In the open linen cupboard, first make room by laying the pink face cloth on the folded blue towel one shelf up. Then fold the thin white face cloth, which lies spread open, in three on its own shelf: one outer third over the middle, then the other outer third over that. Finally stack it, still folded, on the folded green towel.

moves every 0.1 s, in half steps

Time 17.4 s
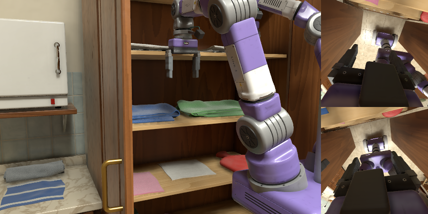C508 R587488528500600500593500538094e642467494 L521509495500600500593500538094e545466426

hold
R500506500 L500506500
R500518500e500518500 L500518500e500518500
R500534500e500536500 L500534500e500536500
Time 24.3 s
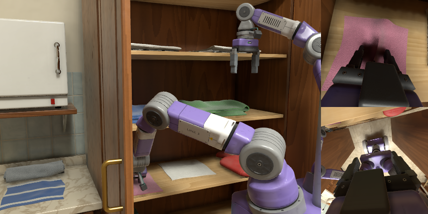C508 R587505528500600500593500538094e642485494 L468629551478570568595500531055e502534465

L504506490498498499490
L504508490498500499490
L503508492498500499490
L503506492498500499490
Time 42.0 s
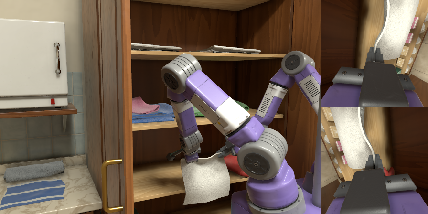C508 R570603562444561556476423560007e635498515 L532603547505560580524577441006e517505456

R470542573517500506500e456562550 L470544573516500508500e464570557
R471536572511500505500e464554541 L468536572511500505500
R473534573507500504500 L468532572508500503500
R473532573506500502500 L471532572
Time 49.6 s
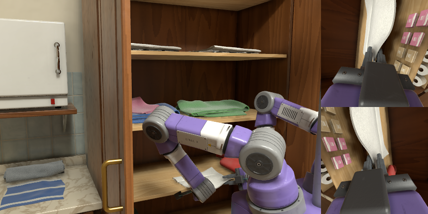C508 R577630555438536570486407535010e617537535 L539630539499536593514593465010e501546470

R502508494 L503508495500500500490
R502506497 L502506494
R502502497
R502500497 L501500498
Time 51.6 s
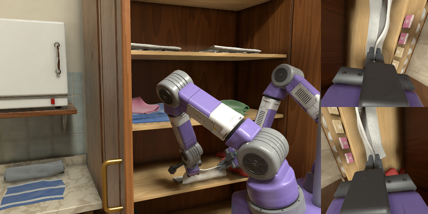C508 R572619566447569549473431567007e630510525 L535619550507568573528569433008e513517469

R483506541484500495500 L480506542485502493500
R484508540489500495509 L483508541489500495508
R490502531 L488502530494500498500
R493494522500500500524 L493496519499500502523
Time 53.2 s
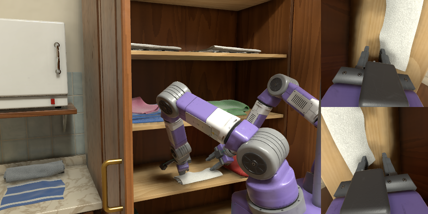C508 R565622585446567551474429565037e629520532 L527622569507566575526571435026e513527478

R505492484 L505492484
R507492485502500501470 L505492484502500501481
R507494485 L507494485
R506492487 L507494485e494494487
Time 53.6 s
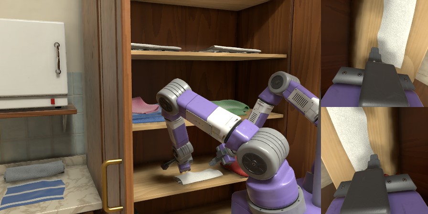C508 R566621581446566552474428565000e629517530 L528621566506566575526572435000e513524476

R504494490 L504496490e493498489
Le498500496
hold
L500500500
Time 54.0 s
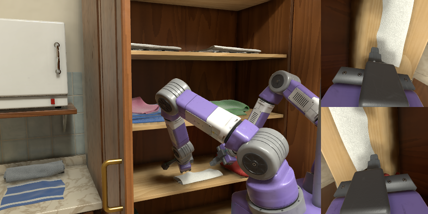C508 R566620581446566552474428565000e630516530 L528620565506566575526572435000e512524475

R498502499 L501500498
R496520500498500499500 L502518489
R493540503 L503540481497500498500
R496540502498500499500 L502542485
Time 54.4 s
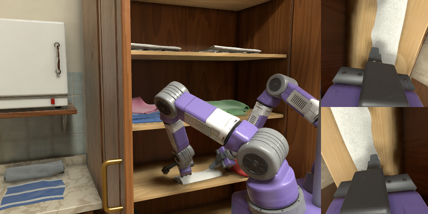C508 R565626581446567551473429565000e628520531 L529626562507567574526570434000e511527475

R499526497 L503528492
R511514479 L509512482
R521506459 L518506464
R526502443 L524504451
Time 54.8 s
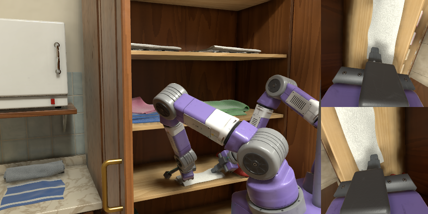C508 R568628575446567551474429565000e627521532 L531628557507566575526571435000e510528475

R530504434 L526504443
R531502432e509486494 L526504441
R531502437e509488496 L525504445
R521502459 L517504466
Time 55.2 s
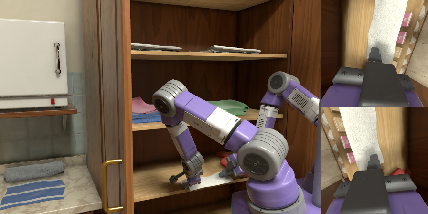C508 R575628561446567551473429565000e628517530 L537628546507566575526571435000e510525471

L507504485
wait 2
R501502498
hold
R500500500498500499510
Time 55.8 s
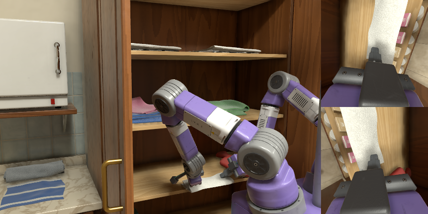C508 R575628561446567551473429565000e628517530 L537628545507566575526571435000e509525471

R499476502499500502509
R500450500501498503535
R507446481505498503500
R516458456511498505540
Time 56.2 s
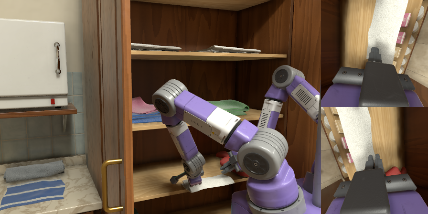C508 R576620559445565551474428564013e632510526 L537628545507566575526571435000e509525471

R522480443516500508540
R524502444520500510540
R516534463526500512533
R507558485530500512525
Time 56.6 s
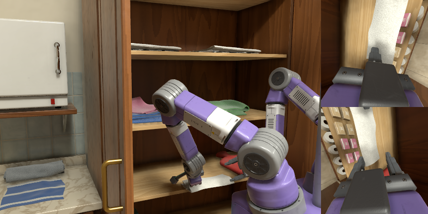C508 R580618548441555559478419554064e626517529 L537628545507566575526571435000e509525471

R497560505529500511500
R492548521522500509500
R485528538515500507500
R480512551510500504486
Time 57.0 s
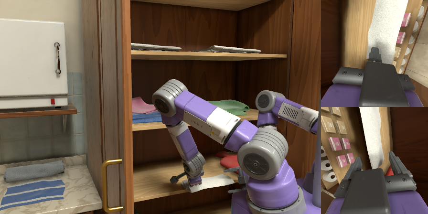C508 R578630552437537568485408537082e618537535 L537628545507566575526571435000e509525471

R484502537
R493496515502500501471
R500492500
R503494495500500500466
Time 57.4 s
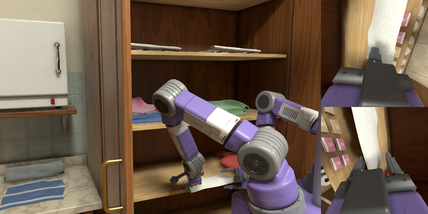C508 R576630557437535569486407535056e618537535 L537628545507566575526571435000e509525471

R502498494
R502502494500500500478
R502508494
R503510495500500500490
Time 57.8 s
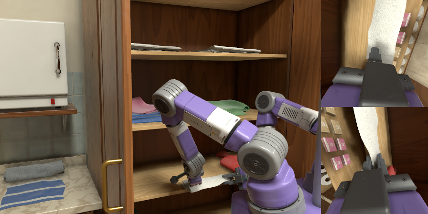C508 R577630556437535569486407535020e618537535 L537628545507566575526571435000e509525471

R503510495500500500490
R502510494500500500493
R500508496498500499494
R502504497e505500503
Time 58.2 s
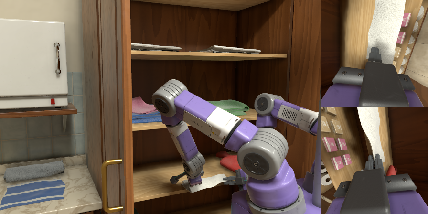C508 R577631555436534569486407534008e617539535 L537628545507566575526571435000e509525471

R502502497498500499500e507498504
R501500498
hold
R501502498
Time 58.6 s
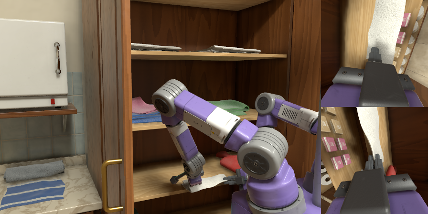C508 R577631555436534569486407534008e618539536 L537628545507566575526571435000e509525471

hold
hold
L499474502502504497510
L501446498506506494535
L509444478509506496500
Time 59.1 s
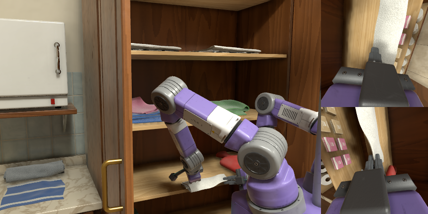C508 R577631555437535569486407534008e618539536 L537622545510564576526572436000e509521467

L519460455512504500540e491480454
L524482444517502504540e482504465
L522506443521502508540e471536482
L516536463527502510540
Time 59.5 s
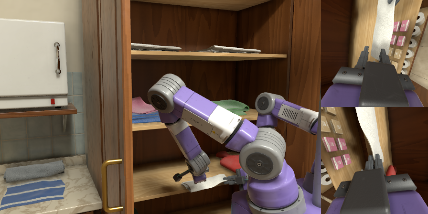C508 R577631555436535569486407534008e618539536 L541618534510555583522580444042e505522460

L506560487530500512540
L496560507529500511500
L492546521522500509500
L484526540515500507500
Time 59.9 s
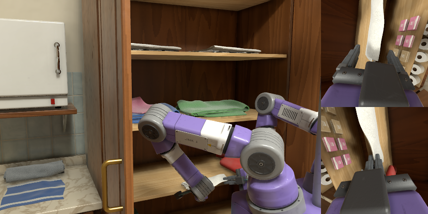C508 R577631555437535569486407534008e618539536 L541629534507538592515591462082e498546463

L478512553508500503486
L485500538
L495494511500498500470
L499492497
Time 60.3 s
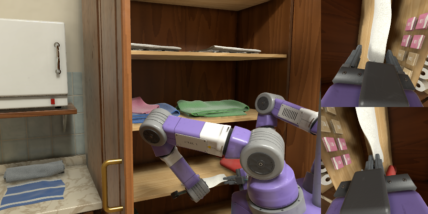C508 R577631555437535569486407534008e618539536 L538630542506534594514593465065e499548466

L503494495500500500471
L503498495
L502502494500500500482
L502508494
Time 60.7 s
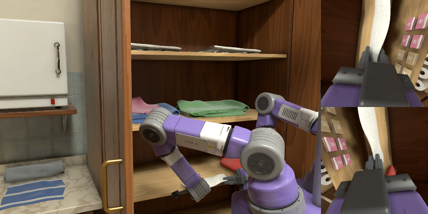C508 R577631555437535569486407534008e618539536 L539629540506534594514593465022e499547466

L503512495500500500490
L503512495500500500490
L502510494500500500494
L502506494500500500494
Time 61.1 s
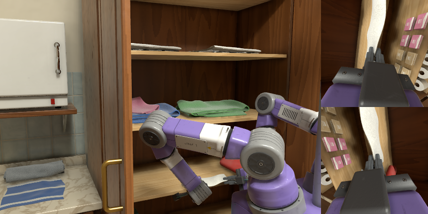C508 R577631555437535569486407534008e618539536 L539631539506533594514593466009e498550466

L500504496498500499495
L500502496497500498495
L499502497
L501502498497500501500
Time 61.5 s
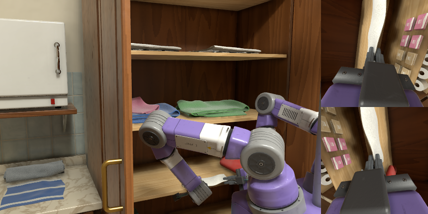C508 R577631555436535569486407534008e618539536 L539631539506533594514593466009e498549465

hold
hold
R501462498487500494500 L499464497487500494500e506436487
R504424498474500488500 L501424498474500488500e522372476
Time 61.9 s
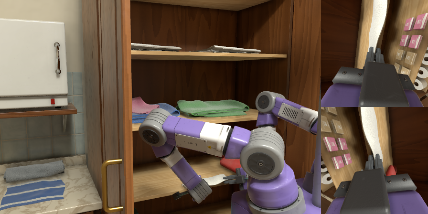C508 R577628555437538568485408537008e620533535 L539628539506537593516592463008e499544464

R508416498470500488500 L508414498470500488500
R512428500468500487500 L512426500470500488500
R511438502468498487500 L511438505468500487500
R512442503466498486500 L514442504466498486500
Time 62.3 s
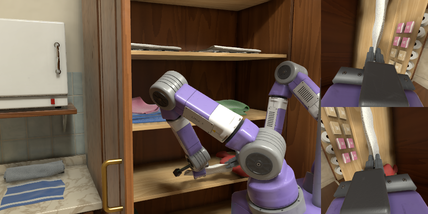C508 R579611555441558556477421557008e635505522 L541611539510556582524579443008e509515459

R517442504466498486500 L517442504466498486500
R521442501466498486500 L519442503466498486500
R524440499469496485500 L525438502470498488500
R533436497474496488500 L532434499473500490500
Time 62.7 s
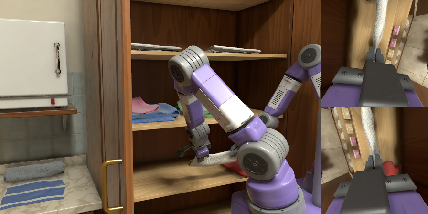C508 R583597555447576539468440573008e650491509 L546598540516573566532560427008e524498454

R542430493485500493500 L539428494
R548424492 L548422492
R551420490500500500500 L553420491502502501500
R555420492502500501500 L555418492
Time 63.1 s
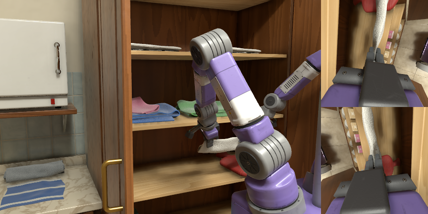C508 R594580554449579535467445577008e666485495 L556580538517576562533555423008e538487445

R551416494502500501500 L551416494502502501500
R542412498503502502500 L542412498504504500500
R527408503508502503500 L528408504508508503500
R515404510510502504500 L518404509510510504500
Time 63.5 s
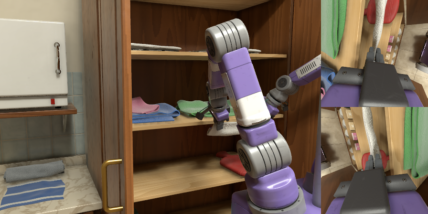C508 R603563553448577538468442575008e676483478 L564563537518575564531558424008e545483434

R505402518511502505500 L506402516511512505500
R498406522513502506500 L499406523514512504500
R490420534513504506500 L494420536516510505500
R485438550516502505500 L487436551516506505500
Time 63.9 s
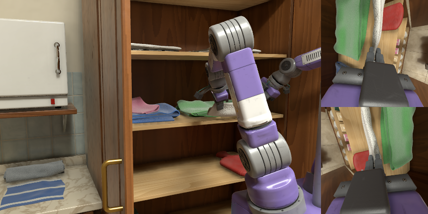C508 R604542557446571545472434570008e678483472 L565542541521569569523565428008e546483429

R478458569517500506500 L478458569517500506500
R471476583521500508500 L472476582521496508500
R467488593522500509500 L467488593523494508500
R464496598522500509500 L464496598523492508500
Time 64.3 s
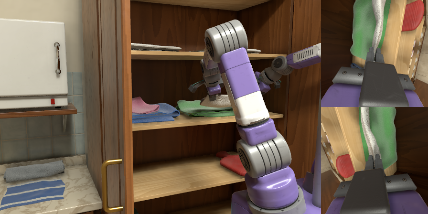C508 R598534573443562554475424561008e673483483 L561534557518560578519575437008e545483440

R465500601522500509500 L460500600523492508500
R465500601522500509500 L463500600523492508500
R468502596521500508500 L464502593522492507500
R469508587516500508500 L467508586518492505500
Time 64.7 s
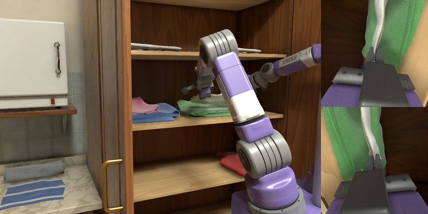C508 R589534597439547563481413546008e667488500 L552534582509546588517586453008e544488457

R471516576511500505500 L471516576512496503500
R474524567 L473524566
R478528553502502501500 L477530552
R484530537498502499500 L484532537498498499500
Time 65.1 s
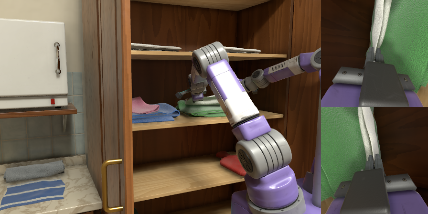C508 R584538611438544565482411542008e662495514 L546538595507542590517589457008e541495471

R494530513494500498500 L494530513495498497500
R504530493494500498500 L502530494492500497500
R508518491497500498500 L502522489494500498500
hold
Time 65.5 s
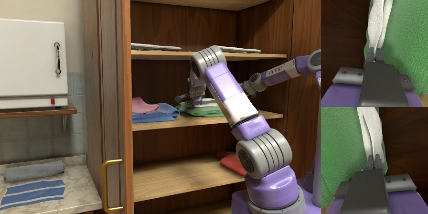C508 R584544613439547564481413546008e660497516 L545543597508544589518587455008e540497473

hold
R499506502
hold
R500502500498500499505 L500508500497500498510
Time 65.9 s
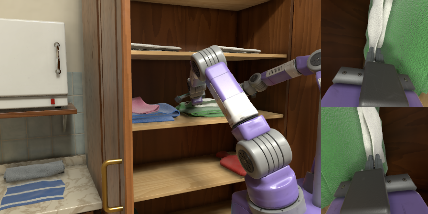C508 R583544613439547564481413546008e660497516 L545543597508544589518587455008e540497473

R501498503 L498504503497500498505
R498494506497500498518 L497500505494500498518
R497494508 L497498505
R497492508496502500528 L496496507495500497527
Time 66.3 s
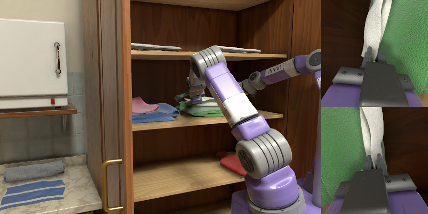C508 R583543614439548563480414547024e659497516 L545543598508546588519586453016e540497474

R497488505496502500500 L497490508495500497500
R498488503497500498500 L500490504496500500508
R499494502 L502492501
R503498499 L499496497
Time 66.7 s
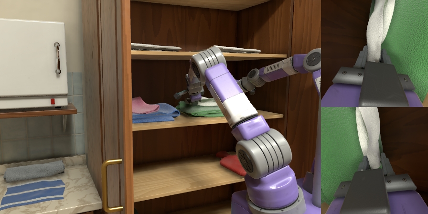C508 R583541615440550562480415549038e657497516 L545541599509549587520585451039e541498475

R517498504 L485498490
R533498511500500500503 L467498484
R545498519e519504503 L455498481
R551498520 L449498480
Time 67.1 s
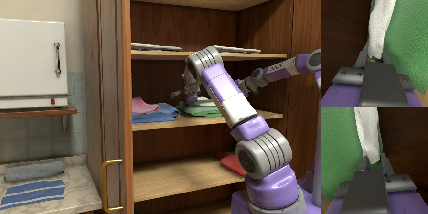C508 R589541617440550562480415549040e660497516 L538540596508549587520585451039e536498472

R552496519 L448496477
R551490513 L455492474501500498504
R540472490503500502500 L480472464504500500500
R529456462505500503506 L507454452505500503508
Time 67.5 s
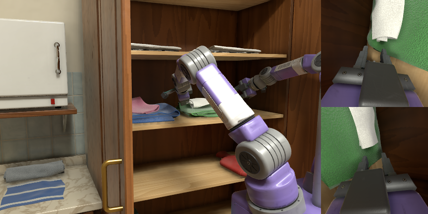C508 R600538619440549562480415548041e666497514 L530538590509547588520585452039e531498465

R529454436500500500500 L525454435500500500500
R532464423493500496505 L532466423492500497512
R534476417489500495500 L534476417489500495500
R535484411486500496504 L537482412487500494504
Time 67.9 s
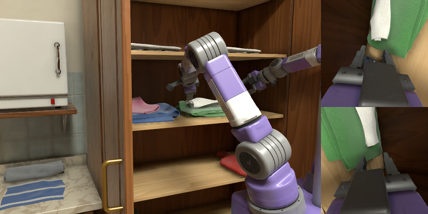C508 R606529602440552561479416551052e671488499 L536529574509550586521584449051e536489449

R539486409486500496500 L537484408485500493500
R539484409485500493504 L537484408485500493505
R537484408485500493500 L538484410484500495500
R533486414487500494500 L535484415486500496500
